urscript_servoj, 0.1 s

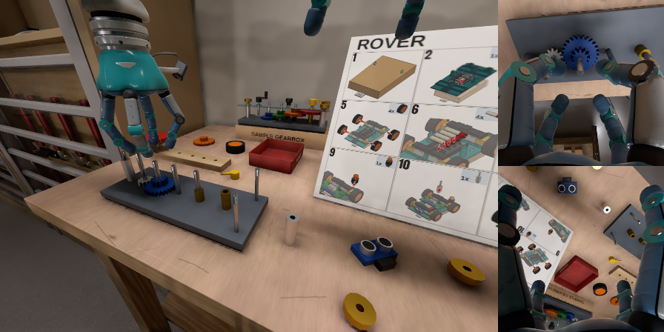R joints 95 15 -49 93 94 -114 7, 355 32 246, 0 0 -100, 0 100 0, 126, tips 0 -73 123, 72 0 123, 0 72 123, -72 0 123. L joints 51 89 -46 140 -86 87 23, 302 329 105, -1 0 -100, 76 -66 -1, 42, tips 0 28 123, 28 0 123, 0 -28 123, -27 0 123. Torso joints 402. Base. Head 32 27. Camera 155 49 203, 76 47 -45, 53 -85 0
servoj([1.6633, 0.2666, -0.8522, 1.6184, 1.6344, -1.9895, 0.1252]) # right
rq_move(0) # right
set_thumb([0.000, -0.073, 0.123]) # right
set_index([0.072, 0.000, 0.123]) # right
set_middle([0.000, 0.072, 0.123]) # right
set_ring([-0.072, 0.000, 0.123]) # right
servoj([0.8985, 1.5570, -0.7970, 2.4366, -1.4984, 1.5163, 0.3980]) # left
rq_move(170) # left
set_thumb([0.000, 0.028, 0.123]) # left
set_index([0.028, 0.000, 0.123]) # left
set_middle([0.000, -0.028, 0.123]) # left
set_ring([-0.027, 0.000, 0.123]) # left
set_torso([0.402])
set_base([0.000, 0.000, 0.0000])
set_head([0.5593, 0.4702])

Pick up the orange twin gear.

servoj([0.8993, 1.5546, -0.7972, 2.4259, -1.4986, 1.5184, 0.3894]) # left
rq_move(162) # left
set_thumb([0.000, 0.030, 0.123]) # left
set_index([0.030, 0.000, 0.123]) # left
set_middle([0.000, -0.030, 0.123]) # left
set_ring([-0.029, 0.000, 0.123]) # left
set_base([0.000, 0.000, 0.0004])
